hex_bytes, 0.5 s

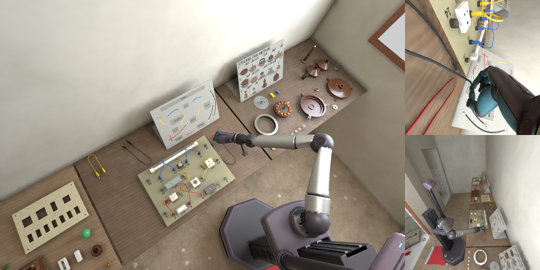R 215 1256 558, -29 64 71, -93 -1 -37, 1, tips 17 35 106, 18 57 108, 6 44 67, -10 42 60, -22 41 54. Base. Camera 1323, 8 91 40, 100 -9 0

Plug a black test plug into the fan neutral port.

4A67FF489A647DAAAFFFF80A8117F580D7E37EA8007FF7DC8018067ED7FC8077EC800800800
